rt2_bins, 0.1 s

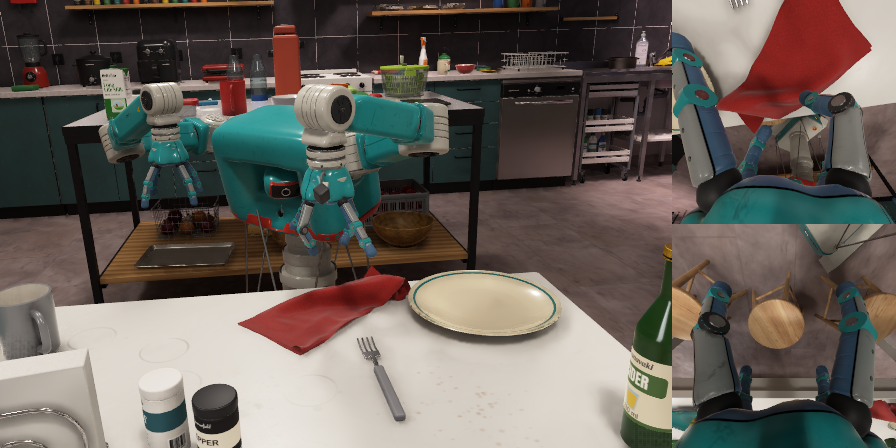R 447 9 102, 0 0 -100, 0 100 0, 126, tips 0 -73 123, 72 0 123, 0 72 123, -72 0 123. L 525 526 116, 0 -1 -100, 98 -18 0, 47, tips 0 31 123, 96 0 108, 0 -30 123, -92 0 112. Camera 1182 1079 426, -74 -60 -31, -63 78 -3

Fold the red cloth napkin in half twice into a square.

0 128 128 128 128 128 128 0 128 128 128 128 128 128 128 128 128 128 128 128 130 127 127 128 128 135 159 128 128 128 128 128 128 128 128 128 128 128 128
